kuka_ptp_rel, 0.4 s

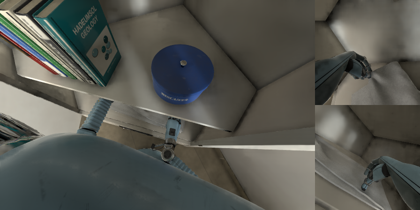R joints 21 21 -60 82 94 52 -63, 449 8 257, 36 15 -92, 92 12 37, 39, tips 16 61 127, 24 117 127, 7 117 127, -11 118 122, -27 120 106. L joints 15 18 17 89 -36 -58 98, 478 524 295, 24 6 -97, -13 -99 -10, 0, tips 16 -85 124, 25 -98 126, 7 -97 126, -11 -95 123, -28 -98 106. Torso joints 42. Camera 265 21 955, 34 13 -93, 37 -93 0

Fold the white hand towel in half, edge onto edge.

R: PTP_REL {A1 -0.02, A2 0.05, A3 0.03, A4 0.18, A5 0.04, A6 0.00, A7 -0.14}
R: GRIP(40.8)
L: PTP_REL {A1 -2.10, A2 -0.26, A3 1.35, A4 -1.51, A5 3.78, A6 0.73, A7 2.23}
L: GRIP(0.2)
